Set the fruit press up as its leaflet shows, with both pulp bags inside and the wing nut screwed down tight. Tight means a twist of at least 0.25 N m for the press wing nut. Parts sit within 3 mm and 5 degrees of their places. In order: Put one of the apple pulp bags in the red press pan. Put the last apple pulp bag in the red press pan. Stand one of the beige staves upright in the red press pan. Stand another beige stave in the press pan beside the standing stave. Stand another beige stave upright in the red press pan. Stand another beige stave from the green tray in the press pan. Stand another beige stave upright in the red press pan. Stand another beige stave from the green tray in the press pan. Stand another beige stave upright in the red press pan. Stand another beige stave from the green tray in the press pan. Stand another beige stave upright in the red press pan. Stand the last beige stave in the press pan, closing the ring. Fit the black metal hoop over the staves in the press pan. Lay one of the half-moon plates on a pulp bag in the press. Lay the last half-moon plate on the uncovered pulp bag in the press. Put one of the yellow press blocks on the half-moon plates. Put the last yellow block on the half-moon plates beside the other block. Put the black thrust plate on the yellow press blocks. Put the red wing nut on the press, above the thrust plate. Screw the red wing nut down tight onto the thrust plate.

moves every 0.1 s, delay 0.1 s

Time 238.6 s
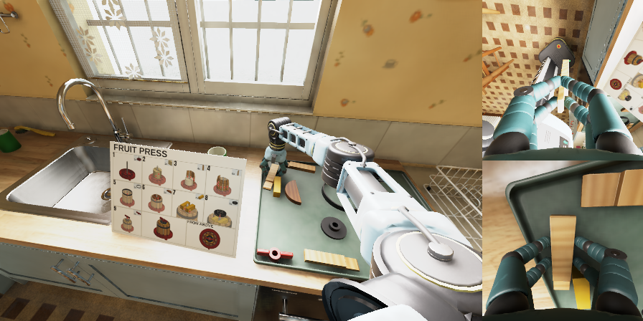C540 R534642403499600500594501467032t519476631i519525631m481524631r481475631e559570332 L420566255520598495508504600000t519502630i519493630m481488631r481507630e385531187 E466540

Rt500525490i500464482m500464482r500537482
R500499499t500523490r500535482
hold
hold
hold
R500491498
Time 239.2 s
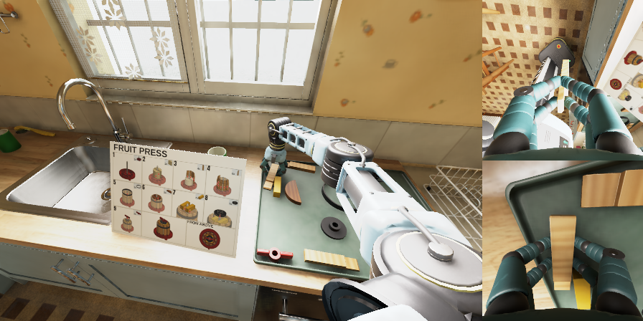C540 R534642403499600500594501466025t519479630i519521630m481520630r481479630e559570332 L420566255520598495508504600000t519502630i519493630m481488631r481507630e385531187 E466540

R500482497
R498466494500501501500
R496451489498503502500
R491437481496506506500
R486429472493508508500
